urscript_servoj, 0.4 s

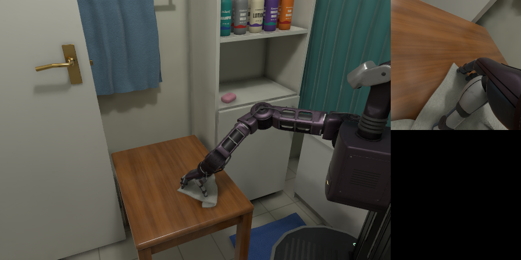R joints 91 8 -117 75 -121 61 -86, 597 24 514, -3 1 -100, 98 -17 -4, 81, tips 14 -20 99, 18 92 103, 4 100 103, -11 90 102, -23 85 87. Torso joints 299. Camera 239 829 1299, 34 -80 -49, -92 -38 -2
servoj([1.5942, 0.1324, -2.0425, 1.3121, -2.1050, 1.0623, -1.4997])
rq_move(0)
set_thumb([0.014, -0.020, 0.099])
set_index([0.018, 0.092, 0.103])
set_middle([0.004, 0.100, 0.103])
set_ring([-0.011, 0.090, 0.102])
set_little([-0.023, 0.085, 0.087])
set_torso([0.299])

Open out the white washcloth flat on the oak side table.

servoj([1.5791, 0.1072, -2.0382, 1.2526, -2.0900, 1.0476, -1.5325])
set_thumb([0.012, -0.010, 0.103])
set_index([0.018, 0.089, 0.104])
set_middle([0.004, 0.094, 0.104])
set_ring([-0.010, 0.091, 0.102])
set_little([-0.023, 0.088, 0.086])
